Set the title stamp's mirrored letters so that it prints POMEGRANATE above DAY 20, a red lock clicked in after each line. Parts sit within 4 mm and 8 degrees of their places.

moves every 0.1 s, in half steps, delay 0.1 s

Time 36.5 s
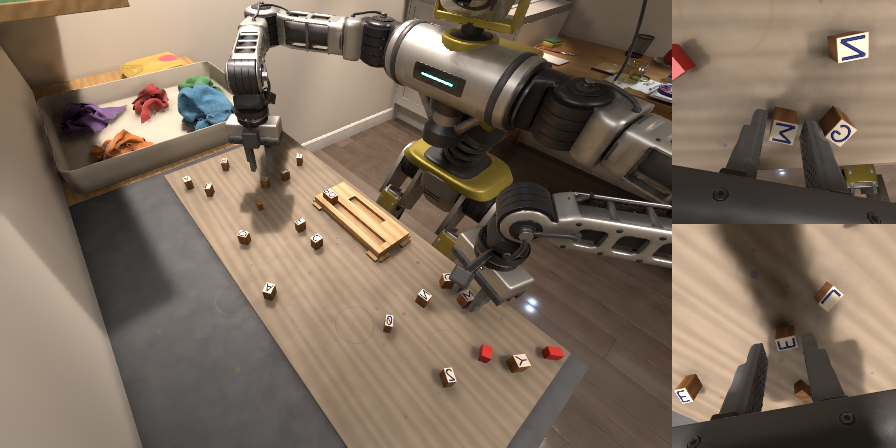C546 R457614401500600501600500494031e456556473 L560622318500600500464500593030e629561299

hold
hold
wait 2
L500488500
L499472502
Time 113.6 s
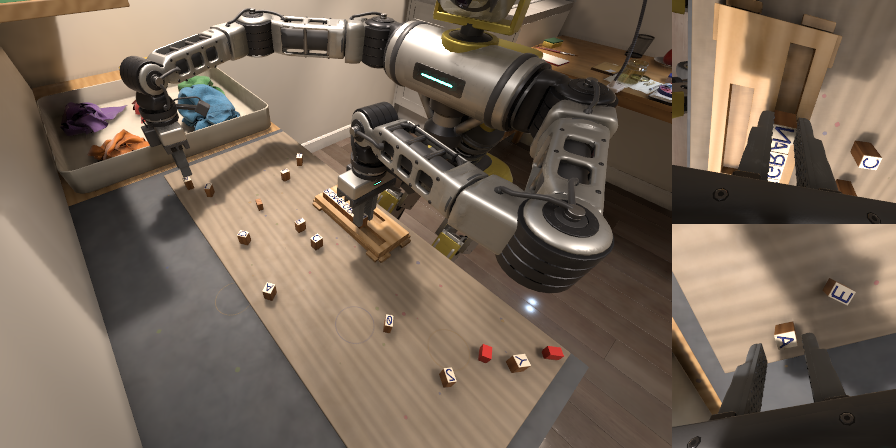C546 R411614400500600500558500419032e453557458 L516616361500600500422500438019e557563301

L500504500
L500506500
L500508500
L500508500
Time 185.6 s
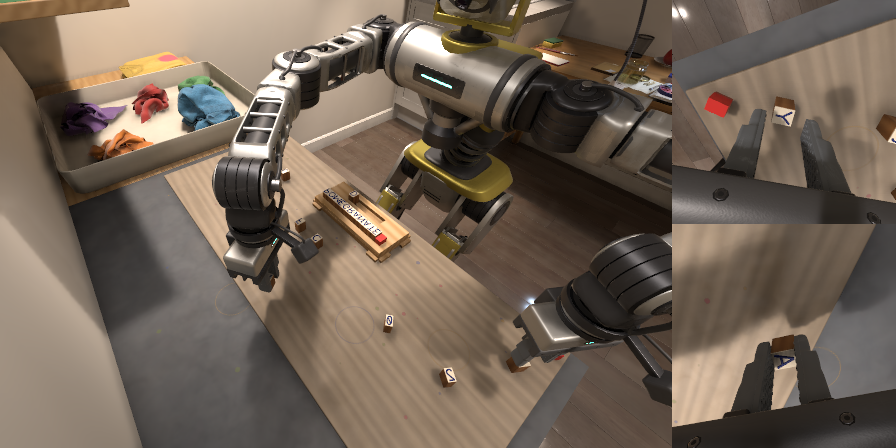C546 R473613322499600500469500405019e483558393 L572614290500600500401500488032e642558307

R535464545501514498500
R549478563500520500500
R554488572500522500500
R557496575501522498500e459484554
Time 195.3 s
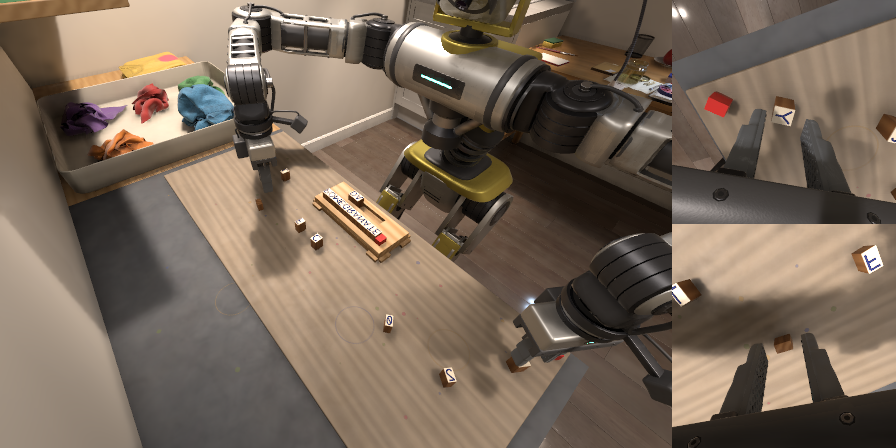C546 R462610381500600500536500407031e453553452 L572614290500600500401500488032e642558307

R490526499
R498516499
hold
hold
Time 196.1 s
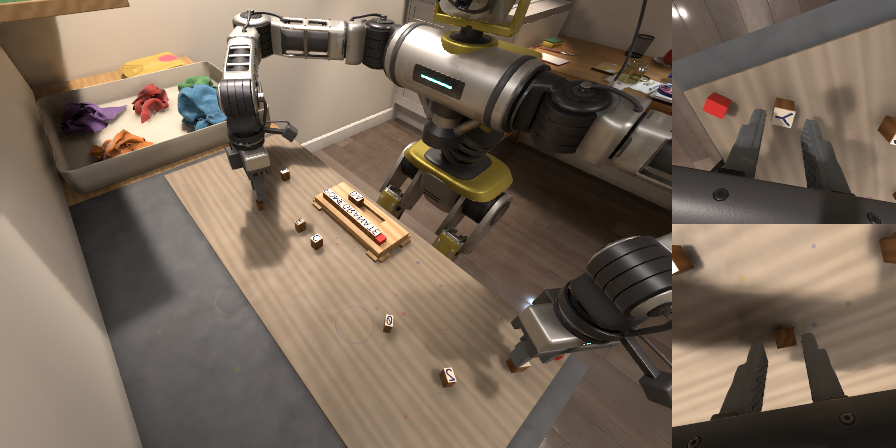C546 R458616381500600500544500410031e453556453 L572616290500600500401500488032e642558307

L500532500
L500524500
L500514500
hold
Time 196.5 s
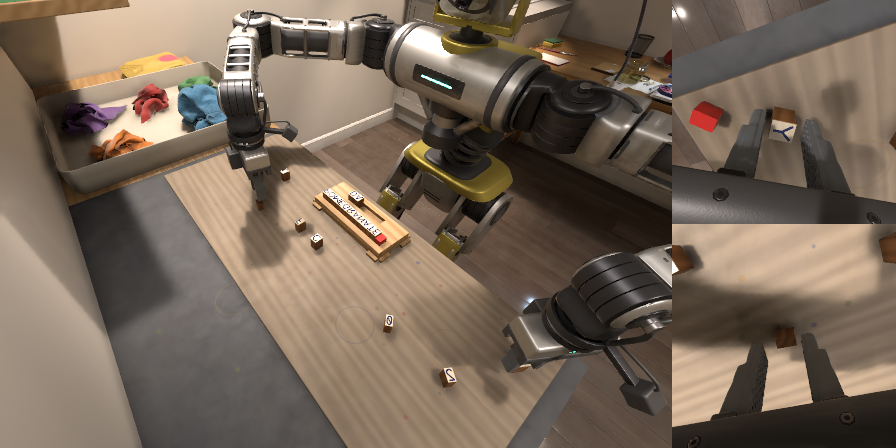C546 R458616381500600500544500410031e453556453 L572622290500600500401500488032e642558306

L500502500
L500500500500500500468
hold
hold
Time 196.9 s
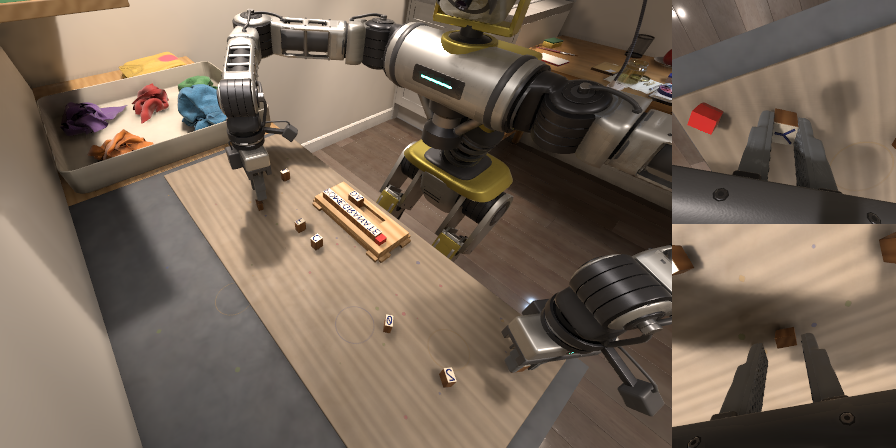C546 R458616381500600500544500410031e453556453 L572622290500600500401500488019e642558306

hold
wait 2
L500488500
L500474500
L499458502
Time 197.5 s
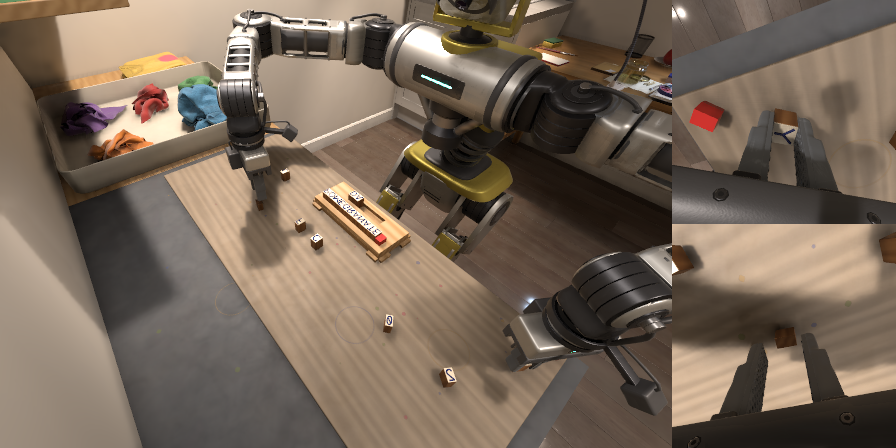C546 R458616381500600500544500410031e453556453 L572621290500600500401500488019e642558306

L496448505500498500500
L485448521500496500500
L471456544500492500500
L458472562500488500500
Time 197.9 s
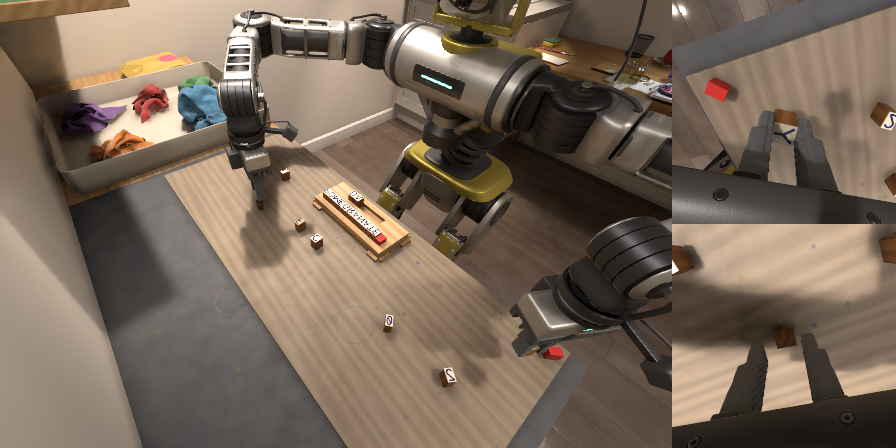C546 R458616381500600500544500410031e453556453 L570610293500600500401500486019e641558306

L451488574500486500500
L448496579500486500500
L449498582501484498500e434508463
L447498584503484500500
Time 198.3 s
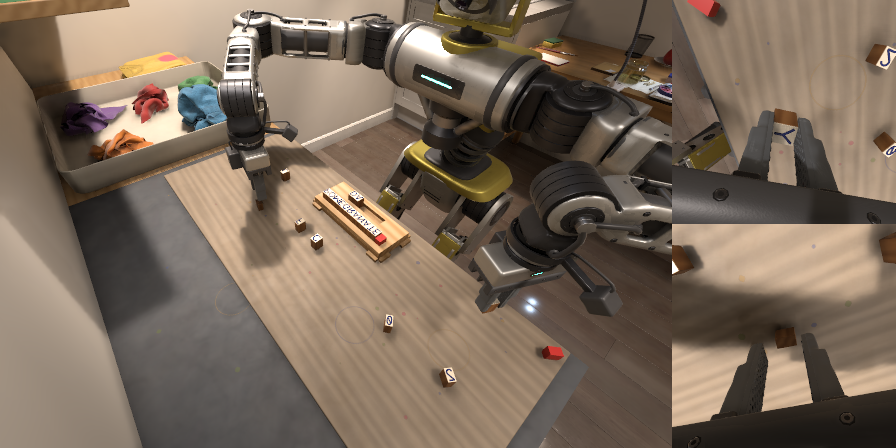C546 R458616381500600500544500410031e453556453 L559607310500600499403500475019e632560300

L446500583502484501500
L446502583500484500500e398514469
L446500583500484500500
L446500583502484501500
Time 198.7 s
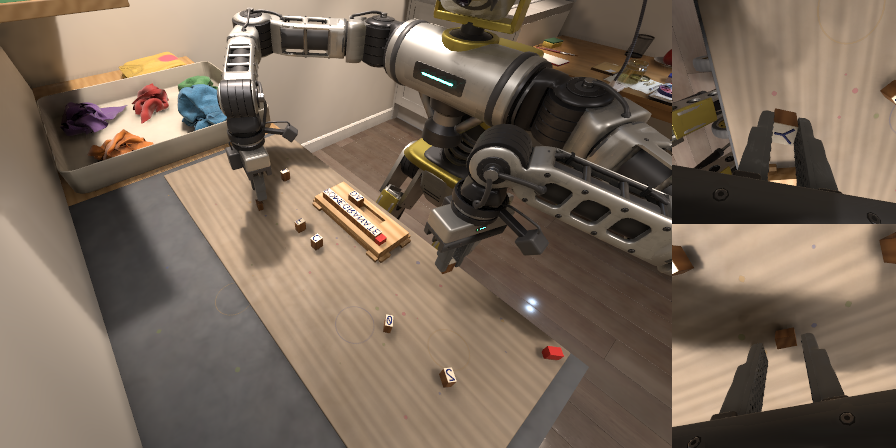C546 R458616381500600500544500410031e453555453 L548607328500600499407500464019e612563293

L447502581502484501500
L447502581500484500500e377502506
L446500583500484500500
L445498584502484501500
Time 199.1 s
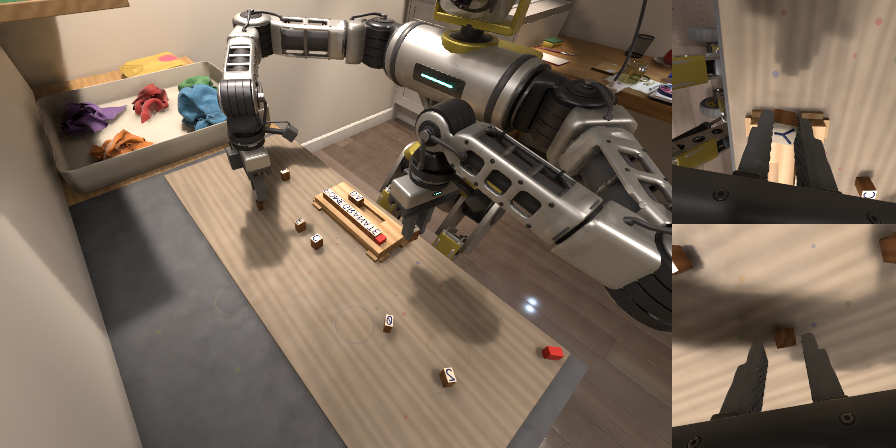C546 R458616381500600500544500410031e453556453 L536607346500600499412500453019e585565292

L446498585502484501500
L446500583502484501500
L446506580502484501500
L456520568500486500500
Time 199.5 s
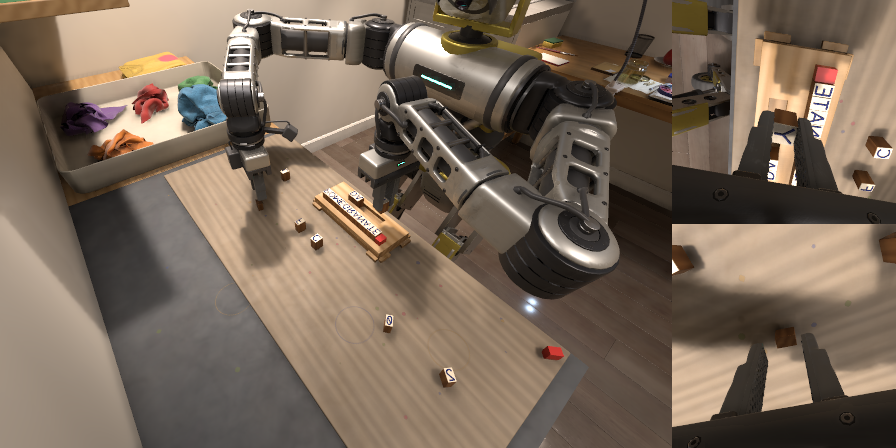C546 R458615381500600500544500410031e453556453 L524607365500600500418500443019e559564300

L469532549500490500500
L484534525
L496528507
L500516500
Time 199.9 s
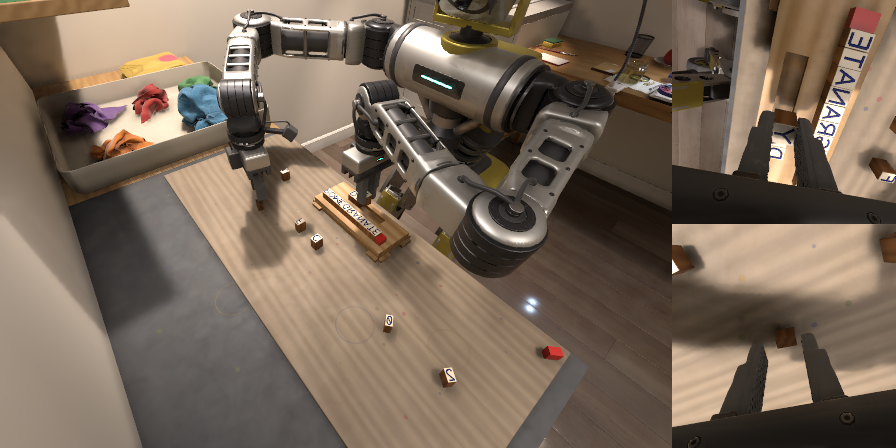C546 R458616381500600500544500410031e453556453 L518614374500600500422500438019e547567309

L500506500
hold
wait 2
L500502500
L500506500
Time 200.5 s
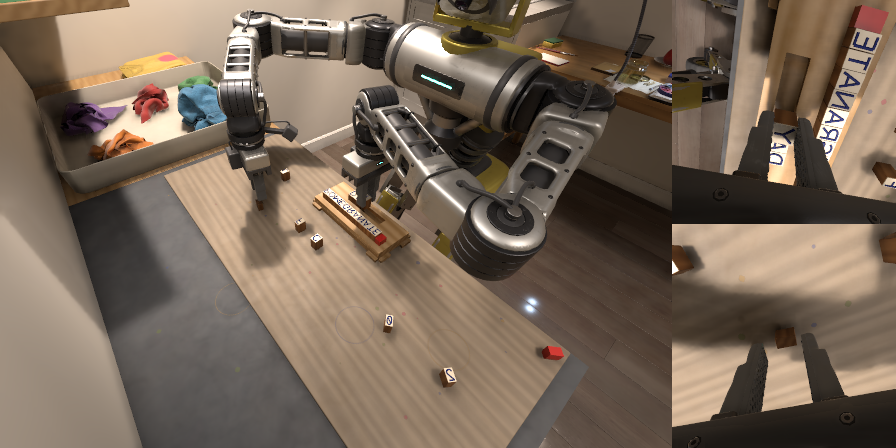C546 R458616381500600500544500410031e453556453 L518615374500600500422500438019e548569309

L500508500
L500506500
L502504501
L502504501
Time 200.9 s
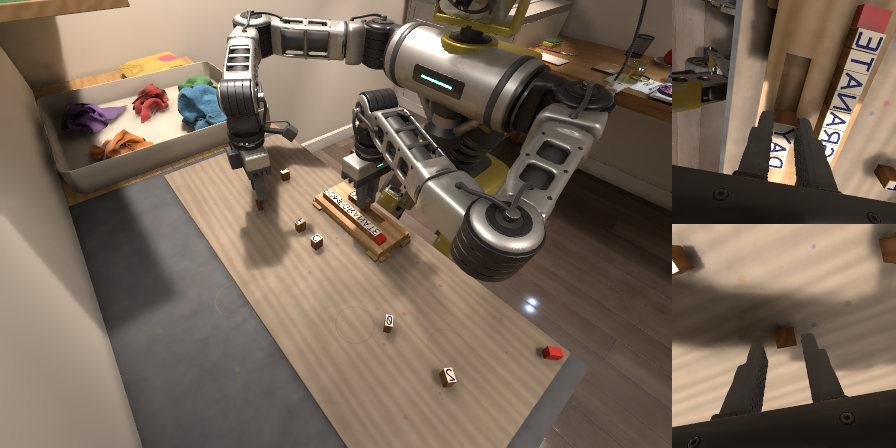C546 R458616381500600500544500410031e453556453 L518616374500600500422500438019e548569309

L500504500
L500506500
L501506498
L501506498
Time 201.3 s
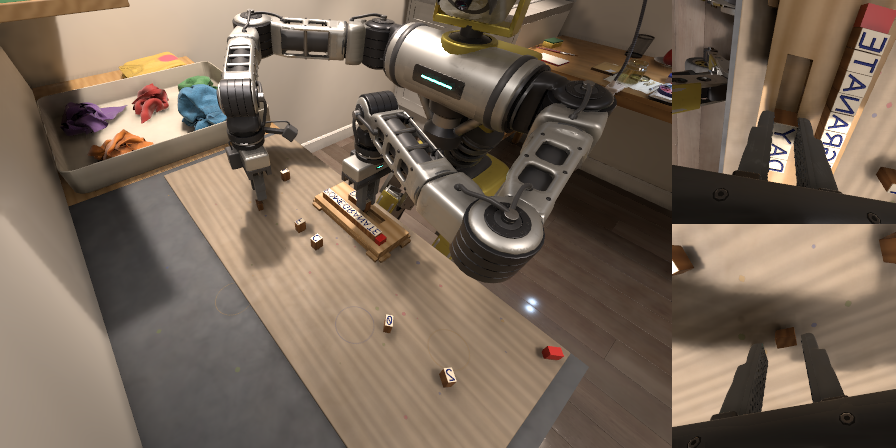C546 R458616381500600500544500410031e453556453 L519618374500600500422500438019e548570309

L500508500
L499506502
L499504502
L499502502
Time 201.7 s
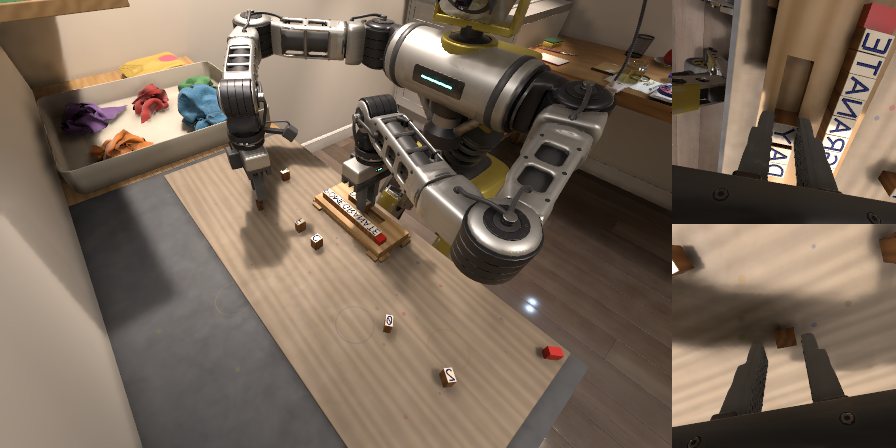C546 R458616381500600500544500410031e453556453 L519619374500600500422500438019e548571309

L499500502
L497500503
hold
hold
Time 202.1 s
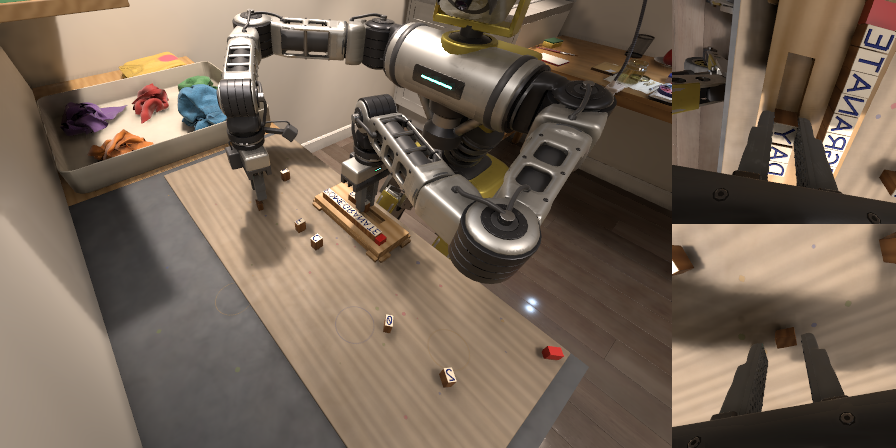C546 R458616381500600500544500410031e453556453 L518619375500600500422500438019e548571309

L499500502
hold
L499500502
hold
L499500502
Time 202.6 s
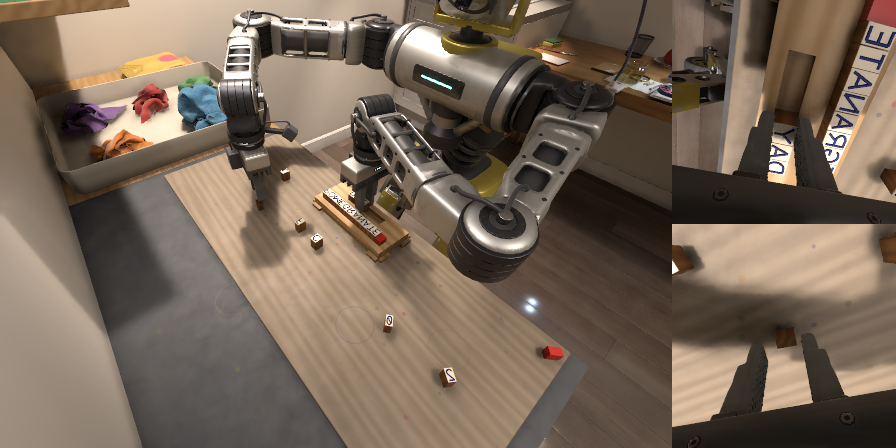C546 R458616381500600500544500410031e453556453 L518619375500600500422500438019e547571310

hold
L499500502
hold
L497500503
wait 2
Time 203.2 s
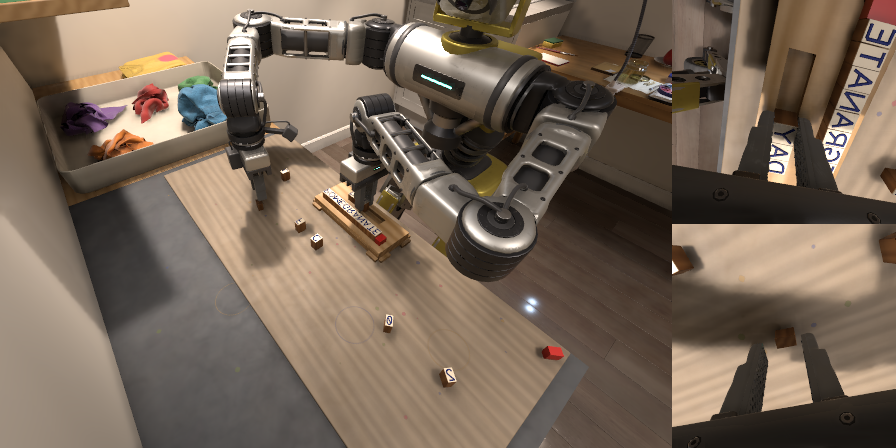C546 R458616381500600500544500410031e453556453 L518619375500600499422500438019e547571310

L500500500
hold
hold
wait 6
L500500500502500501514
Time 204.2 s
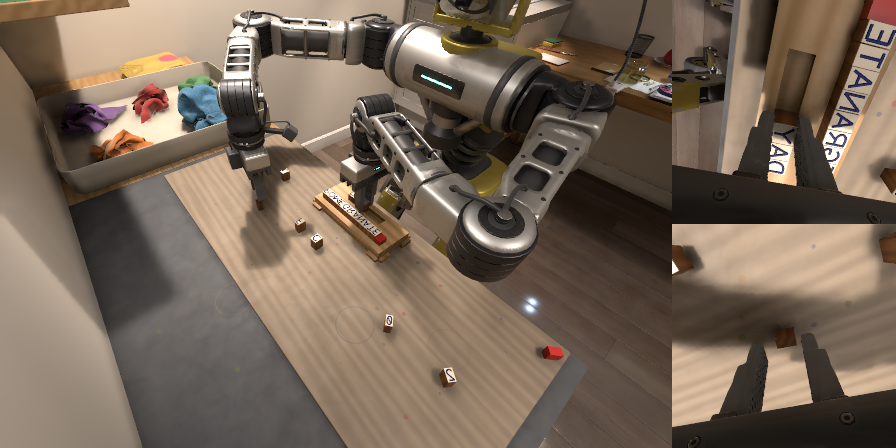C546 R458616381500600500544500410031e453556453 L518619375500600500422500438019e547571310

L500500500502500501508
L500498500500500500500
L500488500
L500474497
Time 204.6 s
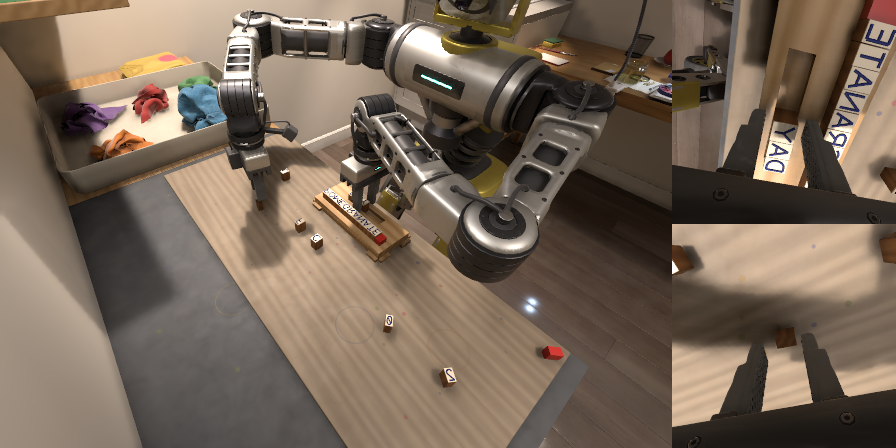C546 R458616381500600500544500410031e453556453 L518619375500600500422500438033e547571310

L502460491500504500504
L506452484500510500500
L510464469500520500500
L513480453500530500500
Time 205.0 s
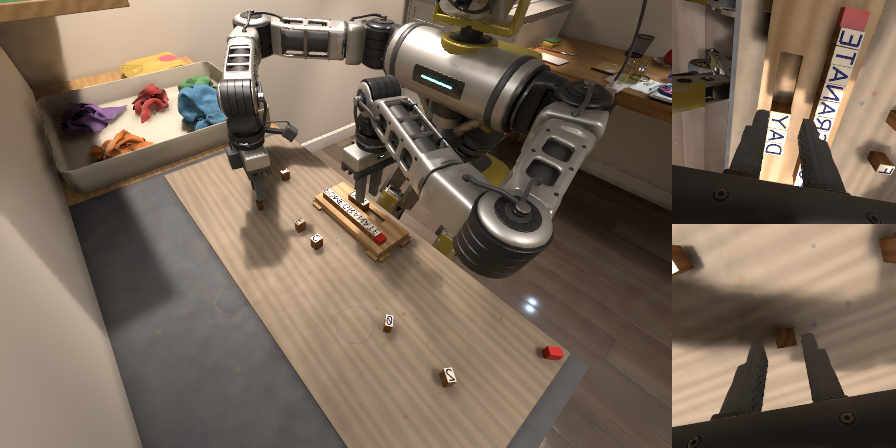C546 R458616381500600500544500410031e453556453 L519610373499600500418500442027e548567308

L514490446500534500500
L516494448500536500500
L516498448498536499500
L516500448498534499500
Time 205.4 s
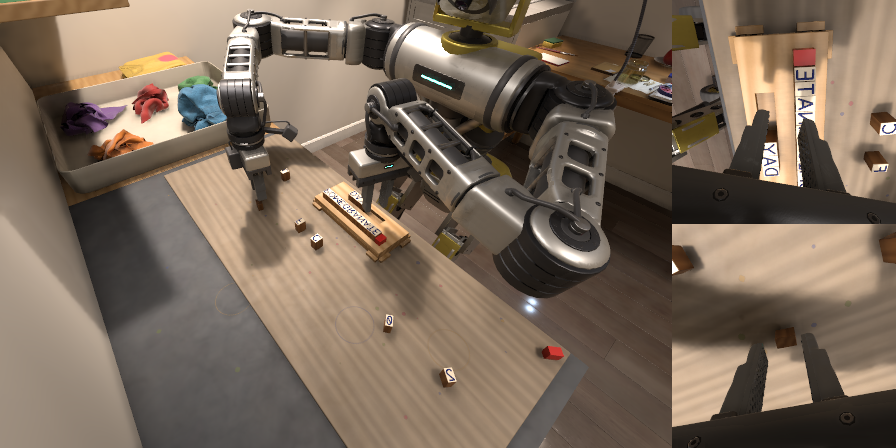C546 R458616381500600500544500410031e453556453 L522608361500600501406500466027e558565301

L513500448500534500500
L513500448500536500505
L514500446500536500500
L516502448500534500497
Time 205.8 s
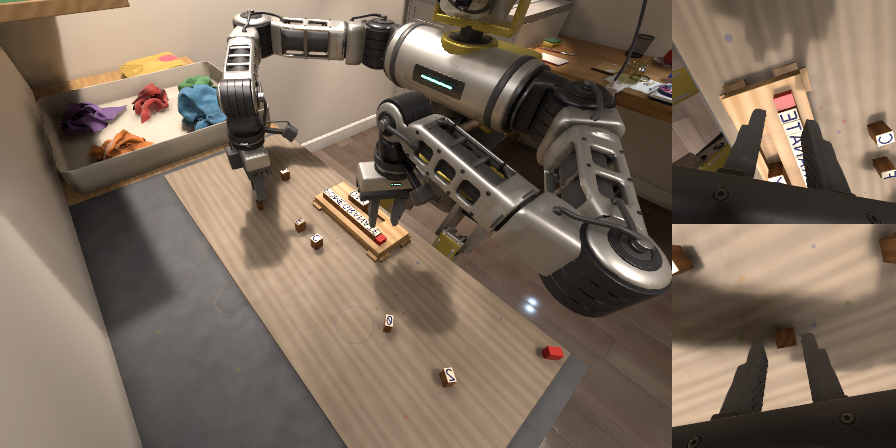C546 R458616381500600500544500410031e453556453 L525608349500600501400500492032e569566296

L516502448500534500500
L513500448497534500500
L513500448497534500500
L516500448500536500500
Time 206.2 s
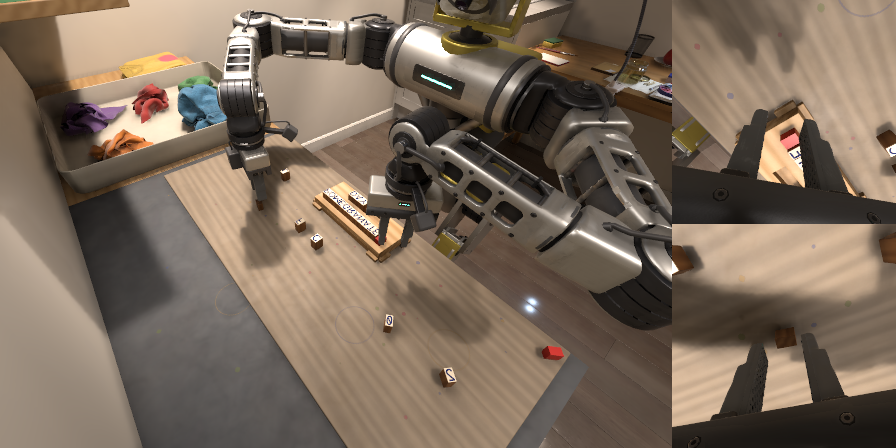C546 R458616381500600500544500410031e453556453 L528608338500600500402500518029e581566292

L516500448500536500500
L514500446500534500505
L514500446500534500500
L514500446500536500497
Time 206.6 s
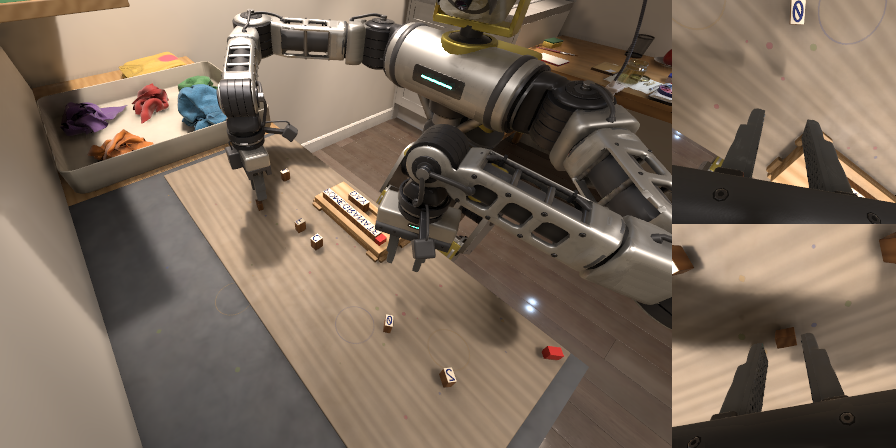C546 R458616381500600500544500410031e453556453 L531608326500600501410499543034e592566291

L514500449498536499500
L514500449498534499500
L516502448499534502500
L516502448499536502500
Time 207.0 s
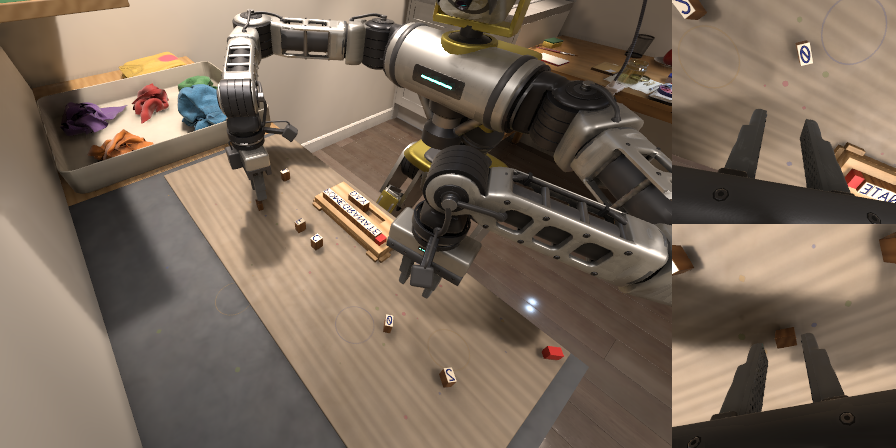C546 R458616381500600500544500410031e453556453 L534608314500600500424500565031e600565291

L517500449500536500500
L514500449500534500500
L514500449500534500500
L516500448500536500500
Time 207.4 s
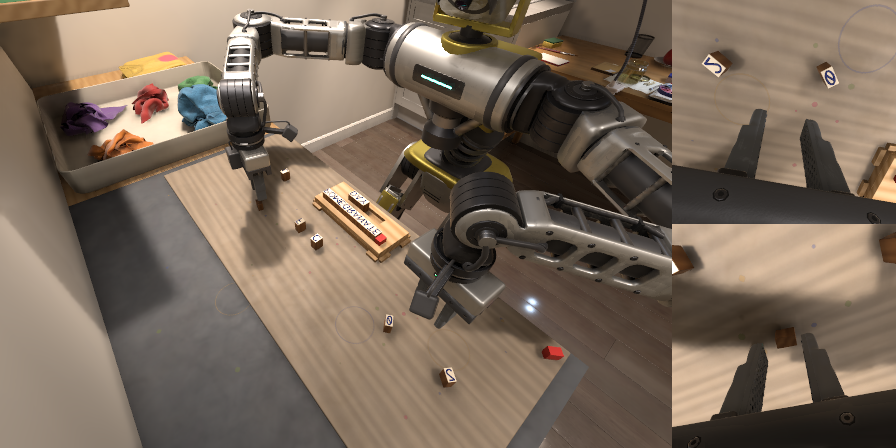C546 R458616381500600500544500410031e453556453 L537608303500600500444500583031e607565292

L514502446500536500500e519490503
L514506446500534500500
L513514448499534502500
L514522452499532502500
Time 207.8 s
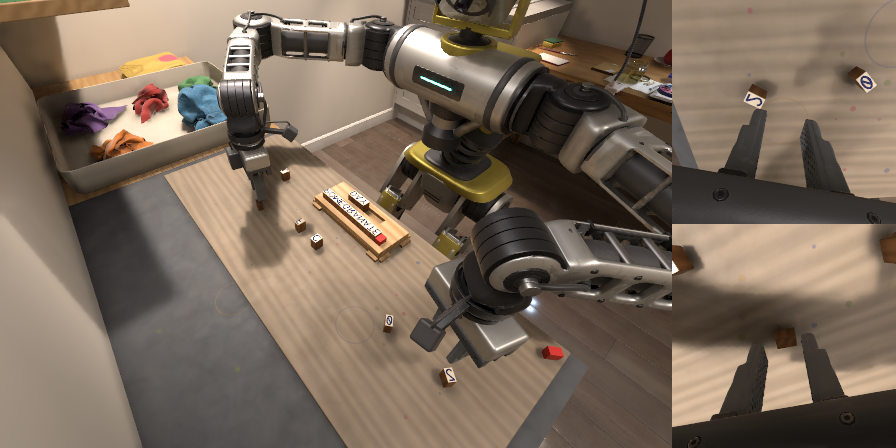C546 R458616381500600500544500410031e453557453 L540609291500600501468499595031e612563292

L510526469498522499500
L503526487
L500516497500502500500
hold
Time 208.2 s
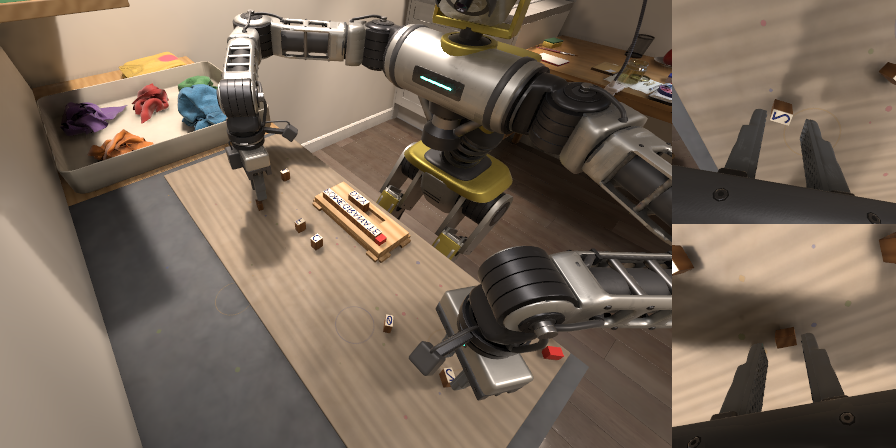C546 R458616381500600500544500410031e453556453 L542614286500600500481500598031e613565293

hold
hold
R500512500
R501524498500502500500
R501530498
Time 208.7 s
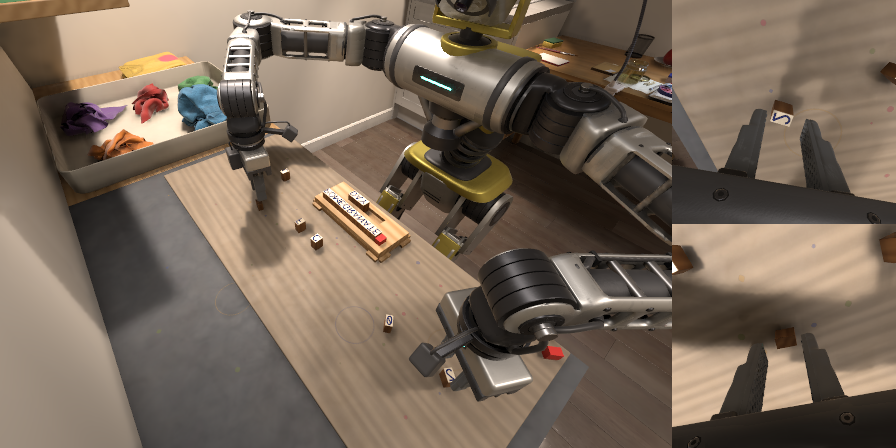C546 R458616381500600500544500410031e453557453 L542615285500600500481500598031e614565293

R500528500
R500522500
R500512500
R500504500
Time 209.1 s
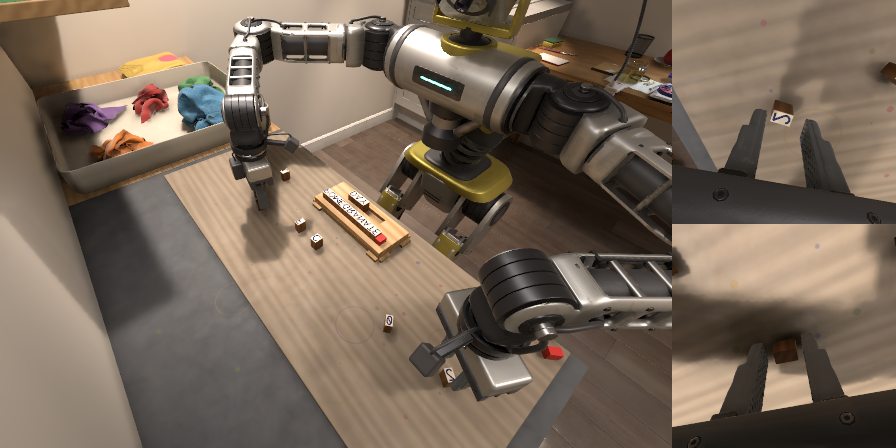C546 R459622381500600500543500410031e453560453 L542614285500600500481500598031e614565293

R500502500
R500500500500500500469
hold
hold
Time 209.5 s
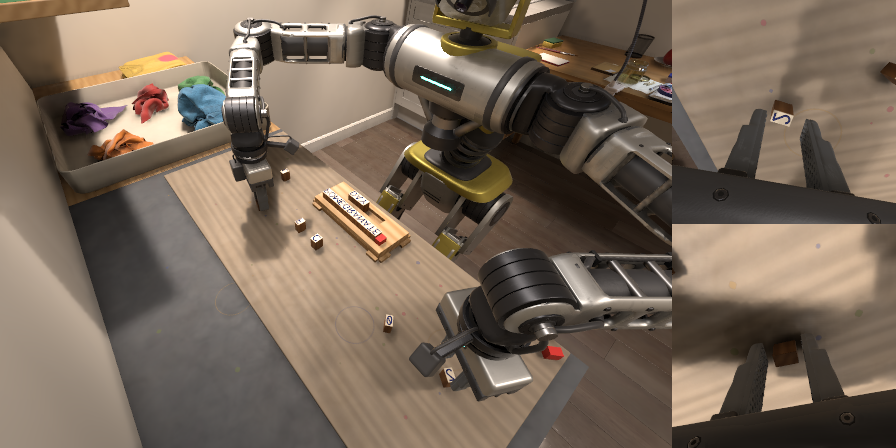C546 R459623381500600500543500410029e453560453 L542614285500600500481500598031e614565293

hold
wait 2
R500488500
R500474500
R500458500
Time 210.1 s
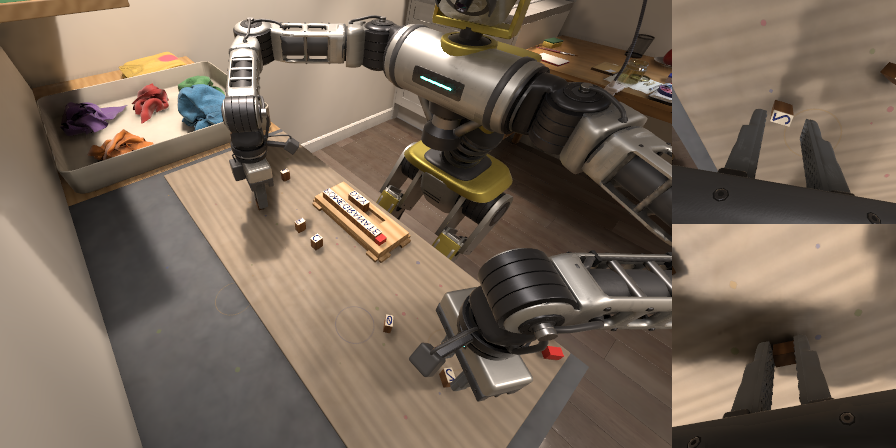C546 R459622381500600500543500410019e453560453 L542614285500600500481500598031e614565293

R503450500500502500500
R515448497500510500500
R531450495500520500500
R543462492501526498500e502474486
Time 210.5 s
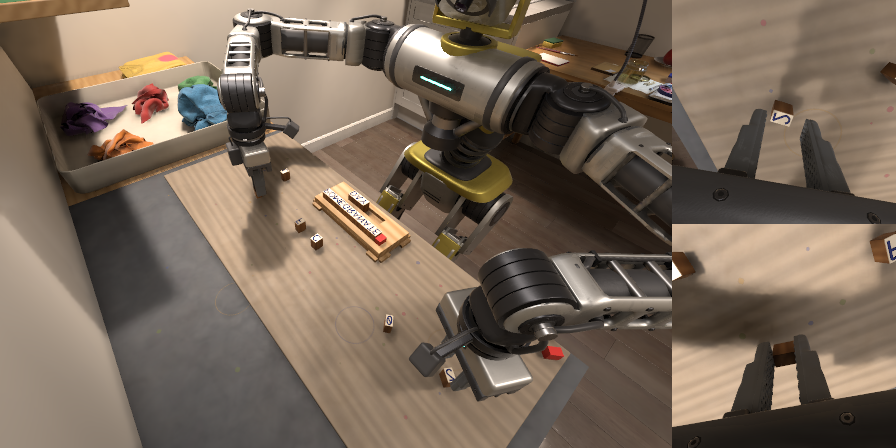C546 R460612381500600500540500408019e453555453 L542614285500600500481500598031e614565293

R552478491501532498500
R556490490500534500500
R557498491500534500500
R556498490500534500500
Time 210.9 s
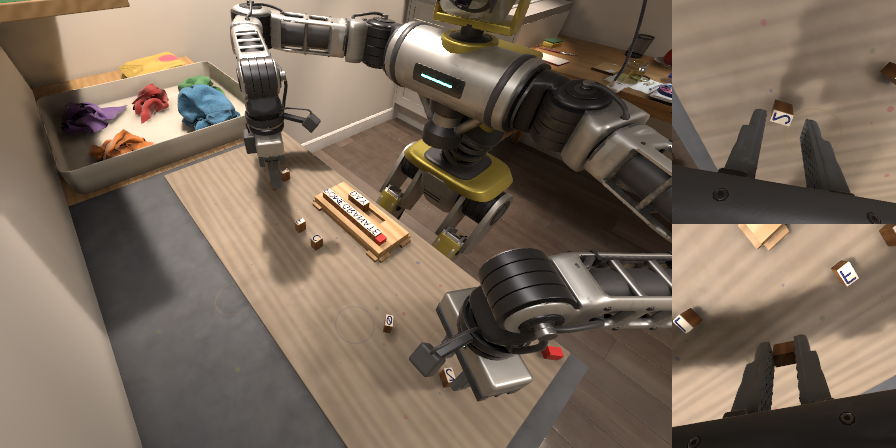C546 R471606379500600500518500402019e454551449 L542615285500600500481500598031e614564293

R556500490500534500500
R556500490500534500500
R557500491498534499500
R556500493498534499500
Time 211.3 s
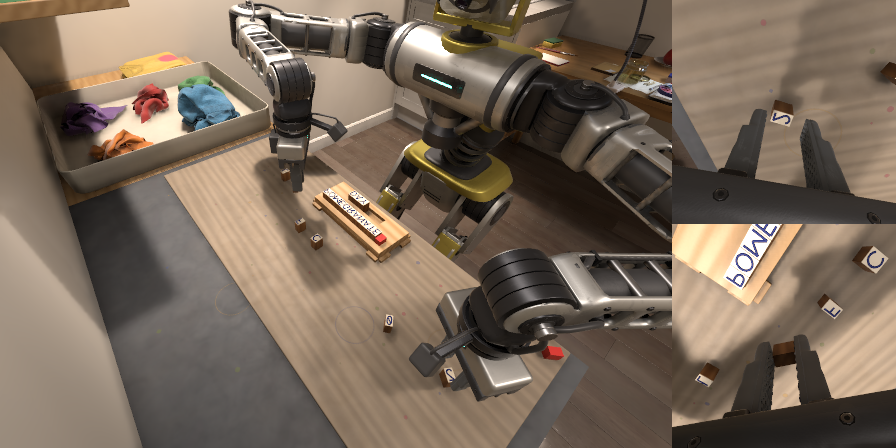C546 R483606377499600500492500400019e455550442 L542615285500600500481500598031e614564293

R555500491500534500500
R556500490500534500500
R557500491500534500500e512486461
R557500491498534499500
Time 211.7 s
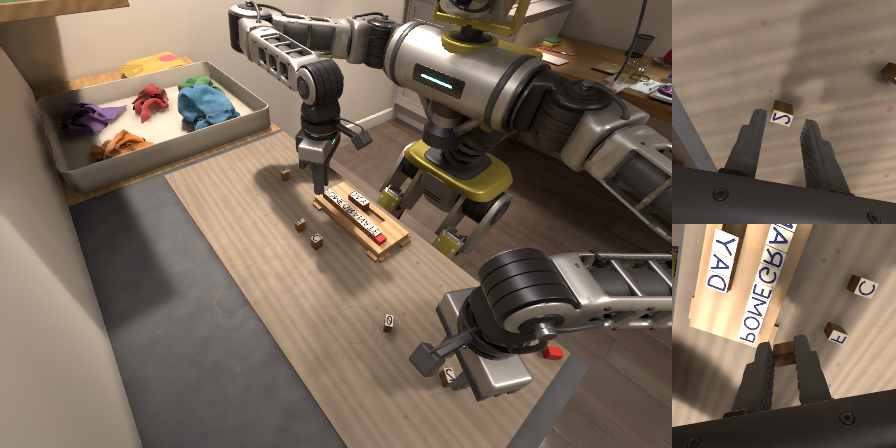C546 R496606374499600500467500406019e456549435 L542614285500600500481500598031e614564293

R556500490500536497500
R556500490501536498500
R555502491500534500500
R555506491500534500500
